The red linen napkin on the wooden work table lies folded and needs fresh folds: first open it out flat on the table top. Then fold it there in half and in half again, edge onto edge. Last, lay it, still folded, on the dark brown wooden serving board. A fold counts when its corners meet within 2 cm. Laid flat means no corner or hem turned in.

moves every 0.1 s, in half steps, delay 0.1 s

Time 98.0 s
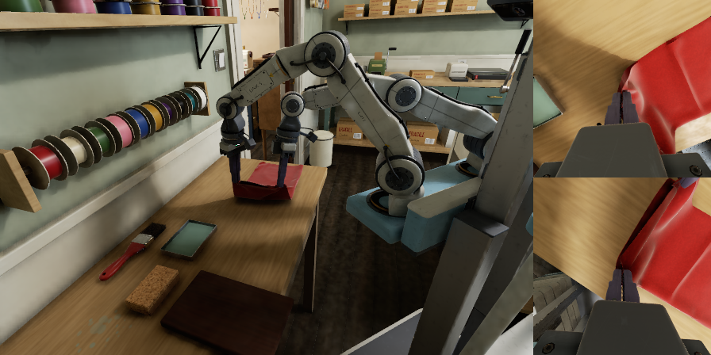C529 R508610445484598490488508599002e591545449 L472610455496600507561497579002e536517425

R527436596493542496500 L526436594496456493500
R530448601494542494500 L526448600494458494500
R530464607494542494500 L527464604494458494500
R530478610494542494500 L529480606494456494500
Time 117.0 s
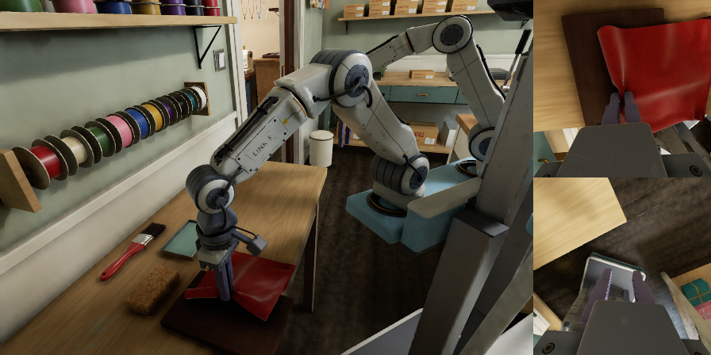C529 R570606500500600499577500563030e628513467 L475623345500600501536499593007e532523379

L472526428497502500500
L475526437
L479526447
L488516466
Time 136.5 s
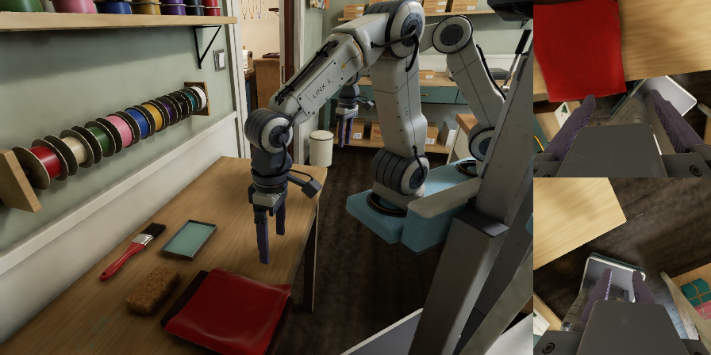C529 R570606500500600499577500563030e628513467 L500604362500600500538500592080e557506393

L499494501
hold
hold
hold
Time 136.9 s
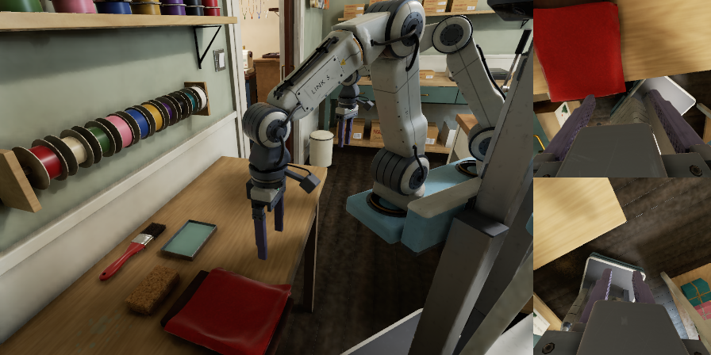C529 R570606500500600499577500563030e628513467 L499602362500600500538500592080e557506394

hold
hold
hold
hold
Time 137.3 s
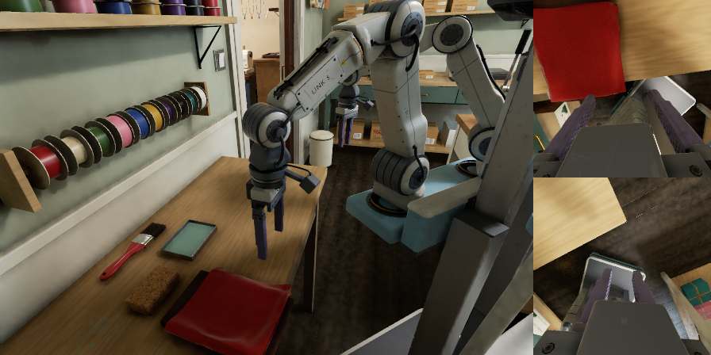C529 R570606500500600499577500563030e628513467 L499602362500600500538500592080e557506394

hold
hold
hold
hold
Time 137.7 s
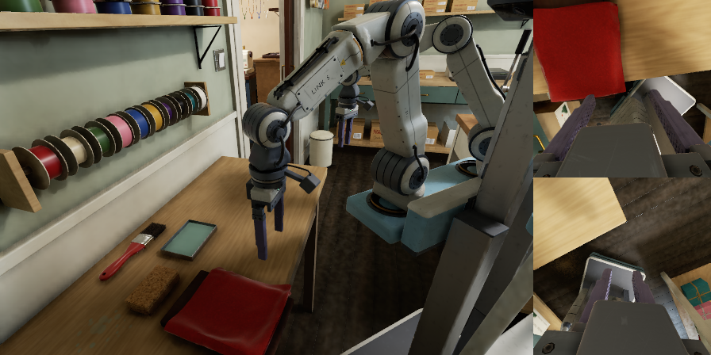C529 R570606500500600499577500563030e628513467 L499602362500600500538500592080e557506394

done
